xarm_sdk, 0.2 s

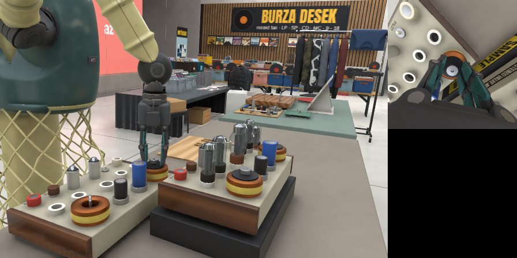R 641 -400 129, 0 0 -100, 95 31 0, 36. Base. Camera 941 -1129 409, -25 94 -25, 96 27 4
arm.set_servo_cartesian([640.5, -400.5, 128.6, -179.9, 0.1, 107.9])
arm.set_gripper_position(275)
base.move(0.0, 0.0, 0.0)

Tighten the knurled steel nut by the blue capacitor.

arm.set_servo_cartesian([640.7, -401.1, 129.2, -179.9, 0.1, 107.7])
base.move(0.1, 0.1, 0.0)
